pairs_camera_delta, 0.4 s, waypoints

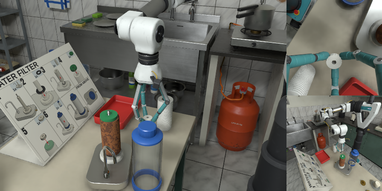R 16 77 875, 0 87 50, -97 -12 22, 23, tips 0 -17 198, 14 10 199, -16 11 199. Camera 618, 0 -87 -49

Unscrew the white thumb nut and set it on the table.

position x=+9 y=+61 z=+40 rotation rx=+0.0 ry=+5.0 rz=+3.2 grip=-15 thumb thumb_x=+0 thumb_y=+11 thumb_z=-3 index index_x=-22 index_y=-7 index_z=-8 middle middle_x=+25 middle_y=-11 middle_z=-10
